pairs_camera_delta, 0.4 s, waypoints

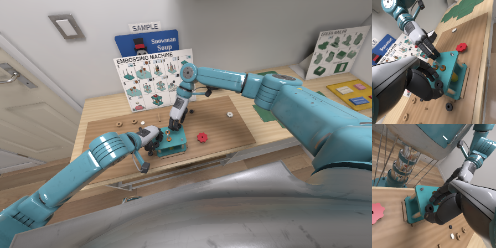R -32 2 568, -4 57 82, -54 68 -49, 31, tips 16 24 124, 23 70 126, 7 71 125. L -126 81 518, 2 49 87, -40 80 -45, 31, tips 15 -24 124, 24 -70 126, 6 -70 125. Base. Camera 624, 0 -53 -85

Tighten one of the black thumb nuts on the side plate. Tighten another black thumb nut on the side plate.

R: position x=-1 y=+4 z=+4 rotation rx=+0.1 ry=-26.9 rz=-43.4 grip=+1 thumb thumb_x=+0 thumb_y=+1 thumb_z=+0 index index_x=+0 index_y=-1 index_z=+0 middle middle_x=-1 middle_y=-1 middle_z=+0 | L: position x=+0 y=+2 z=+5 rotation rx=+0.2 ry=-27.3 rz=-43.4 thumb thumb_x=+0 thumb_y=+0 thumb_z=+0 index index_x=+0 index_y=+0 index_z=+0 middle middle_x=+0 middle_y=+0 middle_z=+0 | base forward=+0 left=+0 turn_left=+0.0
